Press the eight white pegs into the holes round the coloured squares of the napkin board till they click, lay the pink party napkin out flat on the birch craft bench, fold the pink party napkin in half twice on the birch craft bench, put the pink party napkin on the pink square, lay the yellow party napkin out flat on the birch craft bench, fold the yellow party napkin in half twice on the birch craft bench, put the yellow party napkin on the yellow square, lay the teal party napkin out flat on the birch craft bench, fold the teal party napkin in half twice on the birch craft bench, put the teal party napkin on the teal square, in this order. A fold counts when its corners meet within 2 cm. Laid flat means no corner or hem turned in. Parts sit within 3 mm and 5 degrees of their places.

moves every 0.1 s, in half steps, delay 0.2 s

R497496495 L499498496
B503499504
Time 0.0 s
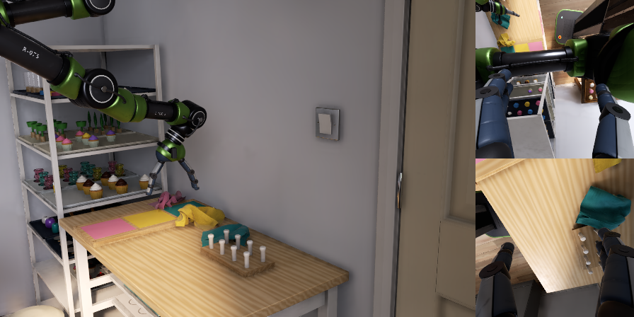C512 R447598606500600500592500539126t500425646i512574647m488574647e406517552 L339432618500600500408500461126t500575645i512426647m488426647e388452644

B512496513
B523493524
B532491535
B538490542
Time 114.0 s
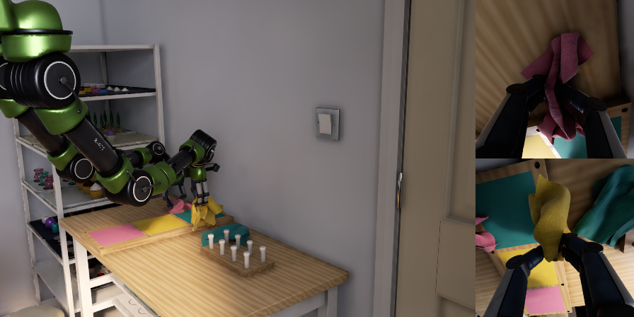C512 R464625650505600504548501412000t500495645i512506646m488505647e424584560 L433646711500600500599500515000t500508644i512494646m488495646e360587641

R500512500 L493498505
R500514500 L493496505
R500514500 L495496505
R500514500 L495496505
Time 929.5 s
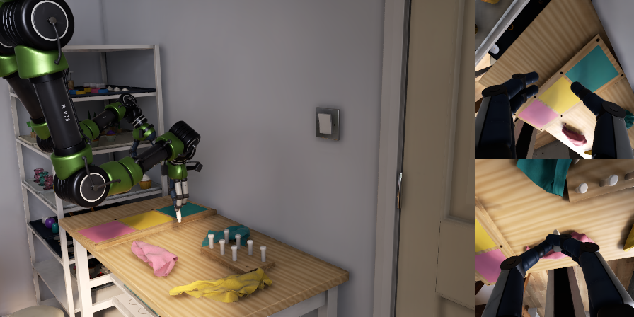C512 R449612606500600499550499414000t500489644i512496641m488515647e404572525 L407599710500600500599500486050t500534645i512467646m488467646e348562639

R416504575495492503500t500518491i500495497m500471484
R416504573495492503500t500519491i500494496
R417504571497494504500t500515493i500497497m500472485
R417504571497494504500t500519491i500495496m500470483
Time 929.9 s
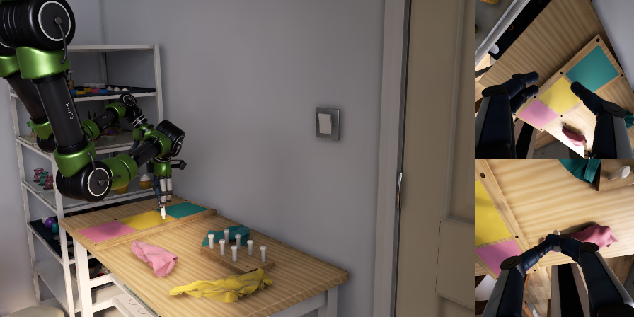C512 R435613619498600495554497416000t500489644i512496641m488515646e404571531 L407599710500600500599500486050t500534645i512467646m488467646e348562639

R417508569495492503500t500517492i500496497m500471484
R422524562i500496498
R435542552497494504500t500520490i500494497m500469483
R457552532t500523488i500492495m500467481
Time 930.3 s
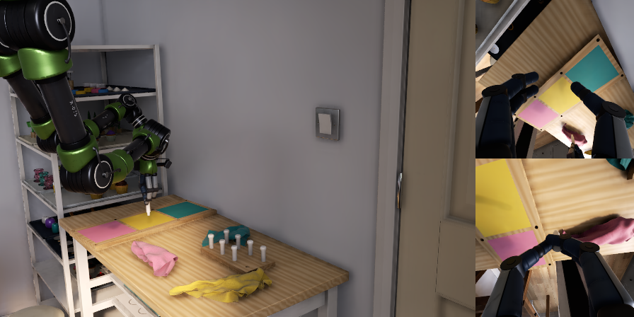C512 R421614631497600492558495418000t500489644i512496640m488515646e403568540 L407599710500600500599500486050t500534645i512467646m488467646e348562639

R478552516t500525487i500491494m500466480
R493536503i500490494m500465479
Rt500523488i500492495m500467480
Rt500517493i500496498m500470484
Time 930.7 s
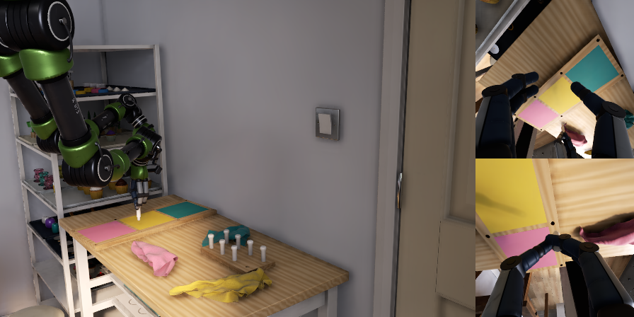C512 R412622638496599490560495420000t500489644i512495640m488515646e402566546 L407599710500600500599500486050t500534645i512467646m488467646e348562639

Rt500512495i500499500m500474486
Rt500516494i500497499m500472485
Rt500517493i500497498
R500504498t500517492
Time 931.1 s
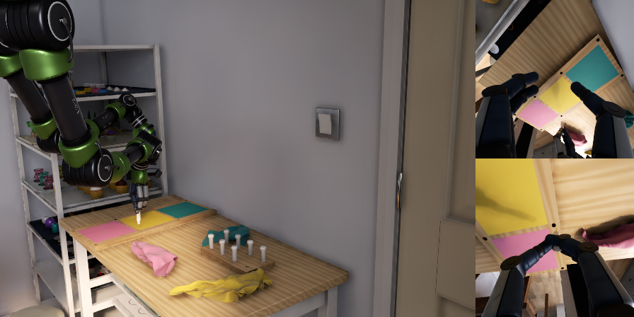C512 R412624638496599491560495420000t500489645i512495640m488515646e402566546 L407599710500600500599500486050t500534645i512467646m488467646e348562639

R500510500
R500516502
R502520502
R502522502t500514494i500499499m500475487
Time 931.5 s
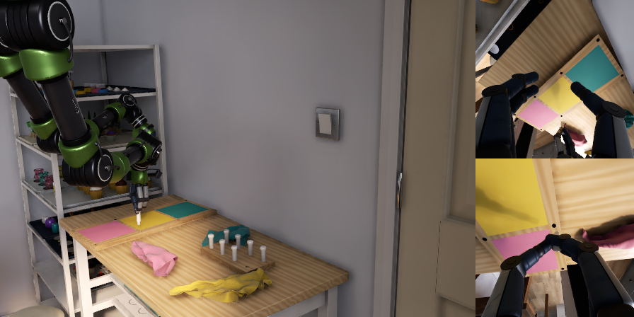C512 R412625638496599491560495420000t500488645i512495641m488514646e402566546 L407599710500600500599500486050t500534645i512467646m488467646e348562639

R502522500t500510496i500503501m500479491
R500516500
Rt500513494i500499500m500477489
R500502498t500517492i500497498m500474487
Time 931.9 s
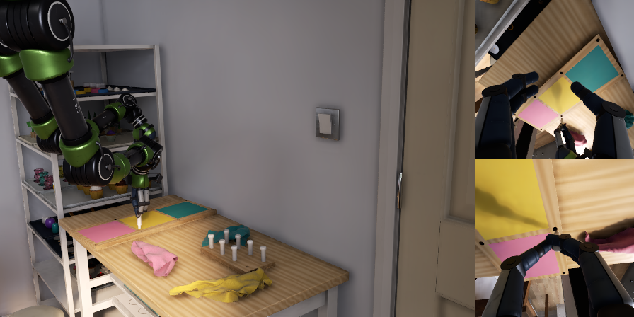C512 R412629639496599491560495420000t500488645i512496641m488515646e403566547 L407599710500600500599500486050t500534645i512467646m488467646e348562639

Rt500518491i500496497
Rt500519491m500473486
Ri500496498
Rt500518492
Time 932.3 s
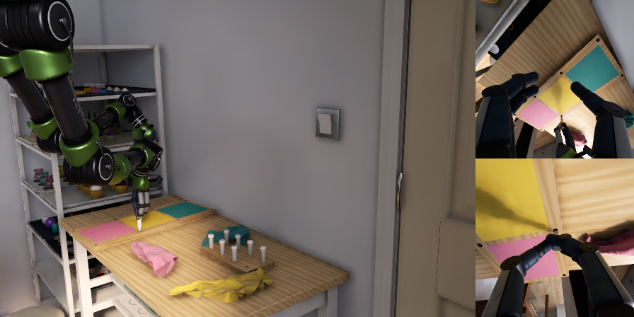C512 R412630639496599491560495420000t500488645i512496640m488515646e403566547 L407599710500600500599500486050t500534645i512467646m488467646e348562639

Rt500512495i500500501m500476489
Rt500513495
R499502496504500499500t500511496i500501501m500478490
R497504493507500497500t500515493i500498499m500475488
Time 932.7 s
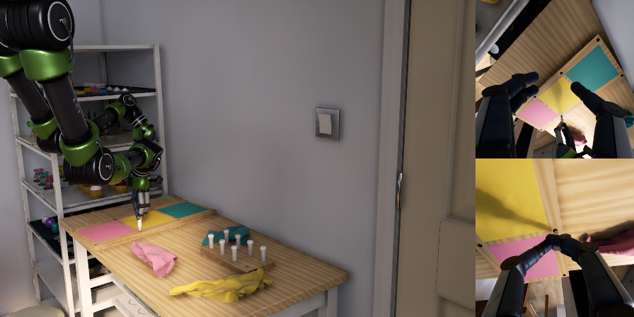C512 R412630639496599491560495420000t500488645i512496641m488515646e403566547 L407599710500600500599500486050t500534645i512467646m488467646e348562639

R496506491511500496500t500515493m500476488
R496506491511500498500t500516493
R495506493509500498500t500515494i500499499
Rt500512495i500501500m500478490
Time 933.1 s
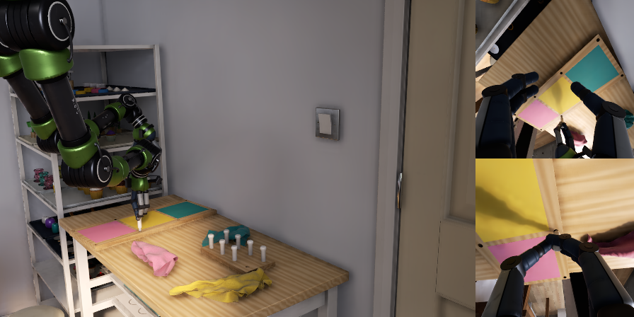C512 R412631639497600495560498420000t500488645i512496641m488514646e402567545 L407599710500600500599500486050t500534645i512467646m488467646e348562639

Rt500510496i500502501m500479491
Rt500512495i500501500m500478490
Rt500516493i500498499m500476488
Rt500519491i500496498m500473487
R501500496
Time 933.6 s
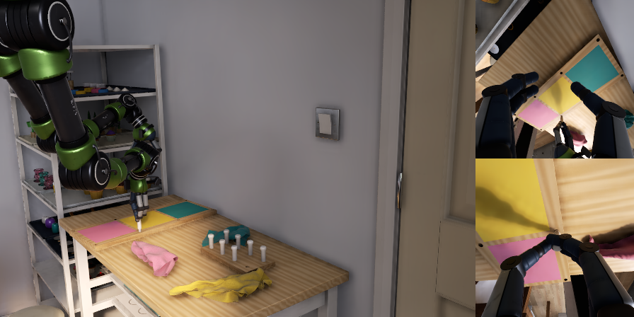C512 R412632639498600498560499420000t500488645i512496641m488514646e401568542 L407599710500600500599500486050t500534645i512467646m488467646e348562639

R501502496
R500506498i500496498m500473486
R500508498
R498508498
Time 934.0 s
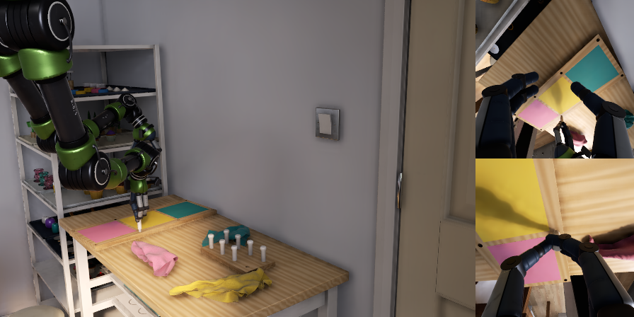C512 R412632639498600498560499420000t500488645i512495641m488514646e401568542 L407599710500600500599500486050t500534645i512467646m488467646e348562639

R499508496t500522489i500494496m500471484
Rt500525487i500492495m500469483
Rt500527484i500490493m500467481
Ri500490494
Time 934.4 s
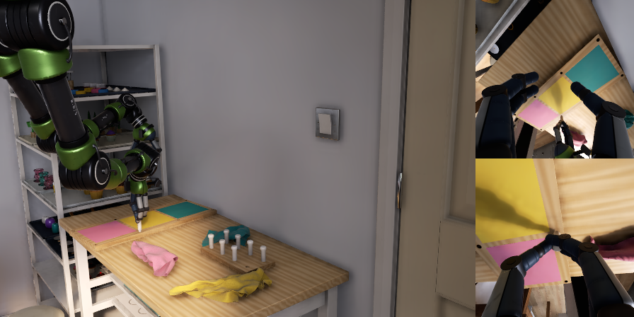C512 R412633639498600498560499420000t500489645i512495640m488514646e401568543 L407599710500600500599500486050t500534645i512467646m488467646e348562639

hold
R499500496t500526486m500466481
R498500498
hold
R500496498
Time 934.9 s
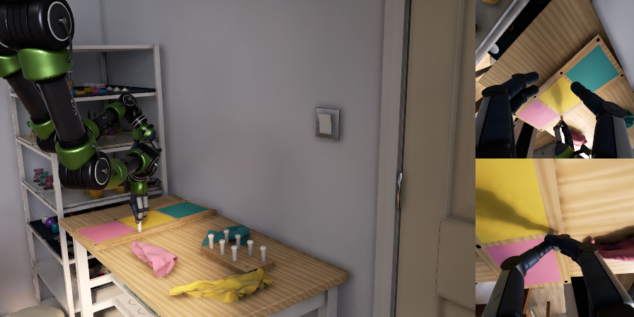C512 R412633639498600498560499420000t500490644i512494640m488514646e401568542 L407599710500600500599500486050t500534645i512467646m488467646e348562639

R502498498
R502502500t500524487i500493495m500468482
R500504500t500518491i500497498m500472485
R498506498
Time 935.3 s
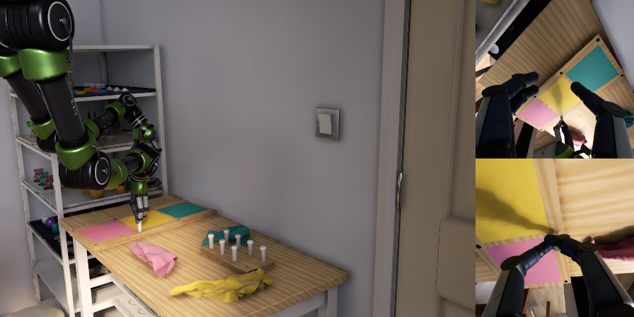C512 R412633639498600498560499420000t500489645i512494640m488514646e401568543 L407599710500600500599500486050t500534645i512467646m488467646e348562639

R498506498t500522489i500495496m500469483
R500506498t500525487i500492495m500467482
R500508498t500526486i500491495m500466481
hold
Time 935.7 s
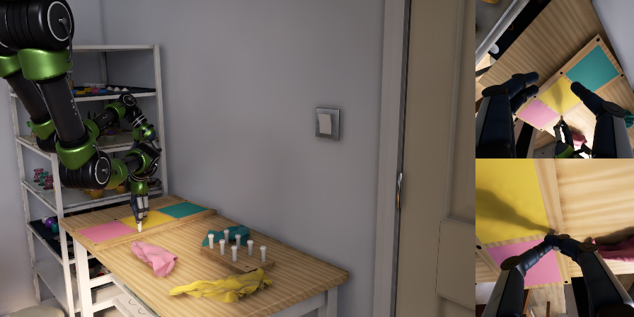C512 R412633639498600498560499420000t500489645i512494640m488514646e401568543 L407599710500600500599500486050t500534645i512467646m488467646e348562639

Ri500491494m500466480
hold
R499508494500500502500
R499510494498500502500
hold
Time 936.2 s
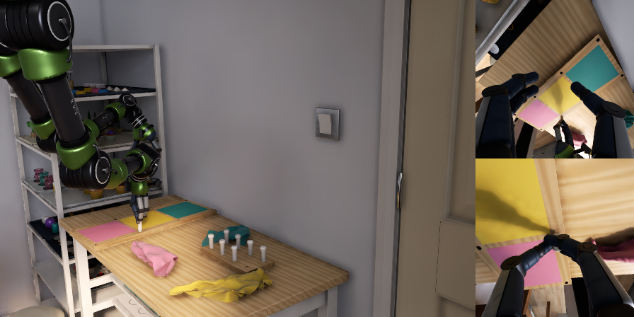C512 R412634639498600498560499420000t500489645i512493639m488514646e402567543 L407599710500600500599500486050t500534645i512467646m488467646e348562639

R499512496496500501500
R499514494
R499516494498500502500
hold
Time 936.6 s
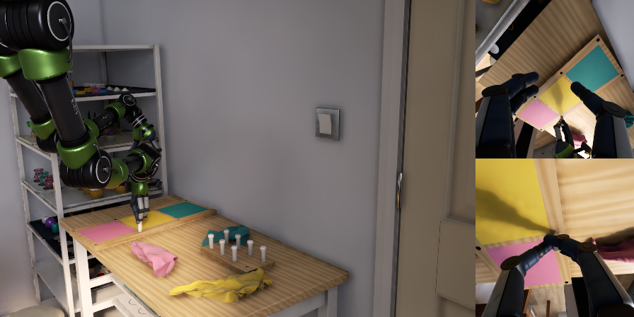C512 R412634639497600497560499420000t500489645i512493639m488514646e402567544 L407599710500600500599500486050t500534645i512467646m488467646e348562639

R499514494
R499512494
R499514494
R499516494
